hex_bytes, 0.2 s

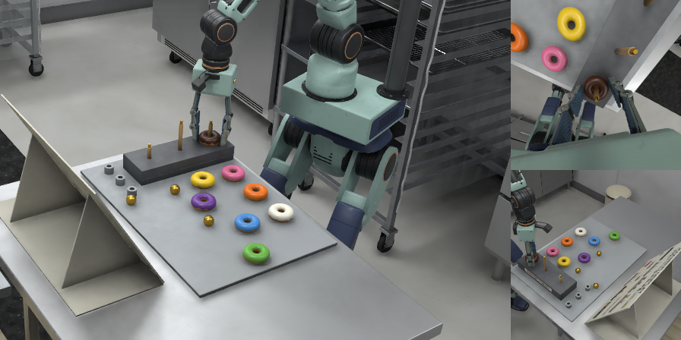R -15 1024 1822, 0 100 0, -98 0 17, 57. Base. Camera 1098, 5 52 85, 100 -9 0

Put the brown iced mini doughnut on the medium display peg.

8008008008008008007B1800800800
